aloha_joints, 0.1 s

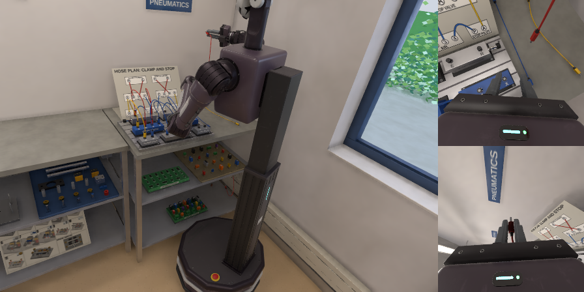R joints 13 35 44 133 -71 -20 -31, 509 -340 1354, 97 24 0, 7 -30 -95, 13. L joints 29 -1 -53 95 -57 -68 68, 426 -188 971, 37 -43 -82, -76 -65 0, 40. Torso joints 814. Base. Camera -458 1032 1612, 43 -75 -51, -82 -56 14
[0.506, -0.022, -0.925, 1.664, -0.988, -1.193, 1.181, 0.36, 0.223, 0.610, 0.763, 2.327, -1.235, -0.354, -0.542, 0.11, 0.814, 0.000, 0.000, 0.000]

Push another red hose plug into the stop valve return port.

[0.536, -0.082, -0.956, 1.602, -0.951, -1.207, 1.174, 0.31, 0.223, 0.610, 0.764, 2.327, -1.235, -0.353, -0.542, 0.00, 0.814, 0.000, 0.000, 0.000]
